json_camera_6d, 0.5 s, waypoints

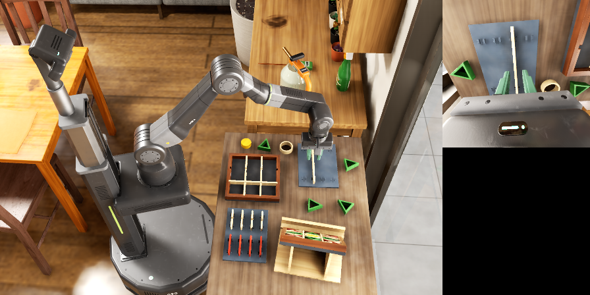R 354 34 1788, 5 60 79, -100 -1 7, 26. Base. Camera 2343, -6 -60 -79
{"arm": {"position": [0.354, 0.034, 1.788], "rotation": [-0.054, 0.796, -0.602, -0.997, -0.014, 0.071], "gripper": 0.026}, "base": [0.000, 0.000, 0.000]}

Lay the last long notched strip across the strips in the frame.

{"arm": {"position": [0.357, 0.035, 1.792], "rotation": [-0.077, 0.800, -0.595, -0.995, -0.029, 0.090], "gripper": 0.026}, "base": [0.001, 0.000, -0.001]}
